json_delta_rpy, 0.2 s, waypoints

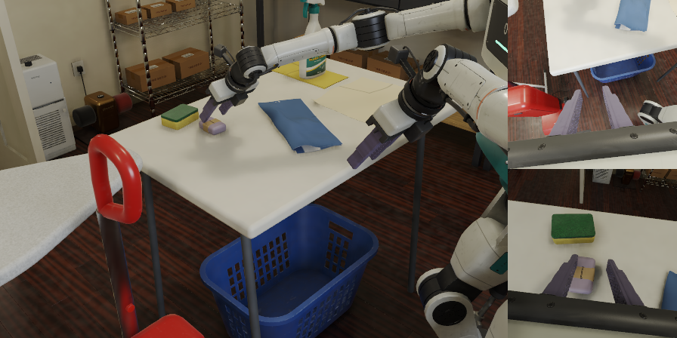R 720 -433 41, 44 -51 -74, -75 -67 1, 56. L 389 48 172, 36 -44 -82, -77 -64 0, 40. Camera 561 944 687, 3 -86 -51, -100 -2 -3

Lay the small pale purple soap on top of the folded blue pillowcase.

{"right": {"position": {"x": -4.1, "y": 3.1, "z": 1.2}, "rotation": {"roll": -0.2, "pitch": 1.5, "yaw": 0.1}, "grip": 0.69}, "left": {"position": {"x": 0.9, "y": -0.6, "z": -0.5}, "rotation": {"roll": -0.3, "pitch": -0.2, "yaw": -0.6}}}
